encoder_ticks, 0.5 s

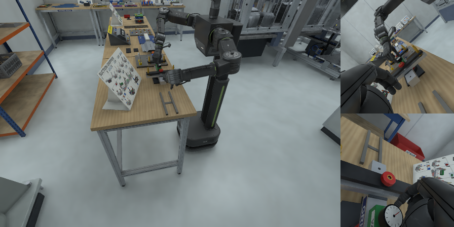R joints 101 38 -117 118 70 -34 31, 446 -29 1014, -3 1 -100, 50 86 0, 25, tips 10 14 105, 14 64 105, 5 38 57, -8 35 52, -18 34 48. L joints 81 77 -90 82 147 -81 -94, 445 355 1070, 0 -34 -94, -1 94 -34, 52, tips 13 -7 105, 20 -71 106, 6 -72 105, -9 -34 55, -18 -33 50. Torso joints 806. Base. Camera 655 1177 1595, -19 -71 -67, -97 23 2
3194,2484,717,3390,2848,1666,2396,25,10,14,105,14,64,105,5,38,57,-8,35,52,-18,34,48,2971,2925,1021,2985,3719,1131,973,52,13,-7,105,20,-71,106,6,-72,105,-9,-34,55,-18,-33,50,806,0,0,2048

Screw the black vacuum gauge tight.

3193,2482,717,3388,2848,1666,2397,9,-2,26,105,27,52,105,5,38,57,-8,35,51,-18,34,48,2971,2924,1021,2984,3719,1131,973,52,13,-7,105,20,-72,106,6,-72,105,-9,-34,56,-17,-33,50,806,0,0,2048
